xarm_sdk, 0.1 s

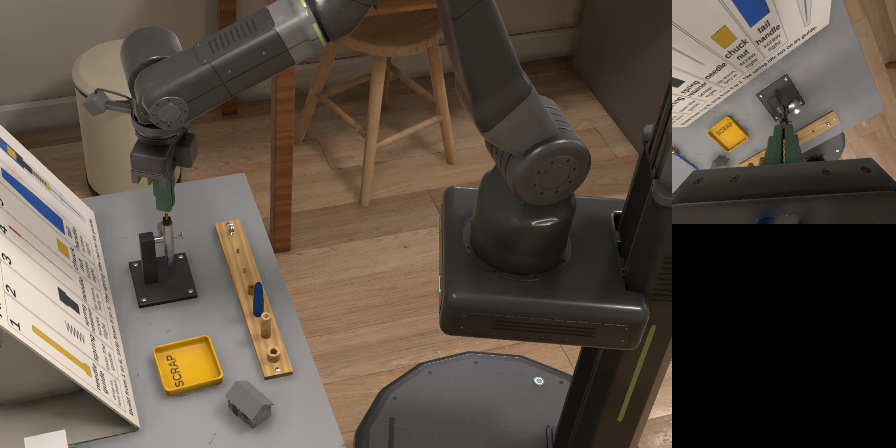R 568 121 958, 0 0 -100, -13 -99 0, 2. Camera 308 1238 1991, 2 -73 -69, -100 -7 5
arm.set_servo_cartesian([568.0, 121.4, 957.8, 179.9, 0.1, -7.3])
arm.set_gripper_position(17)

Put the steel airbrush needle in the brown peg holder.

arm.set_servo_cartesian([568.3, 121.4, 966.9, 179.9, 0.0, -7.3])
arm.set_gripper_position(2)
